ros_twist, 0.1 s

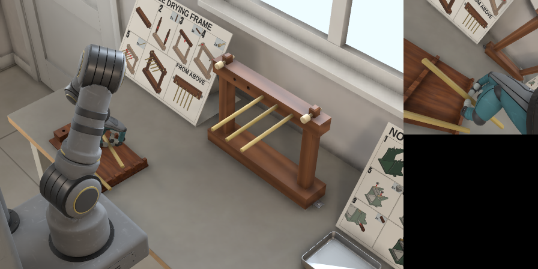R 306 236 91, -28 4 -96, 89 -36 -28, 2, tips 14 27 91, 16 45 92, 6 37 54. Base. Camera -356 -891 1280, 49 56 -67, 74 -67 -2

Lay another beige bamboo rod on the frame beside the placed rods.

twist: {linear: {x: 0.052, y: -0.049, z: 0.065}, angular: {x: -0.06, y: -0.14, z: -0.53}}
gripper: {position: 0.000}
thumb: {thumb_x: 0.000, thumb_y: 0.000, thumb_z: 0.000}
index: {index_x: 0.000, index_y: 0.000, index_z: 0.000}
middle: {middle_x: 0.000, middle_y: 0.000, middle_z: 0.000}
cmd_vel: {linear: {x: 0.000, y: 0.000}, angular: {z: 0.00}}
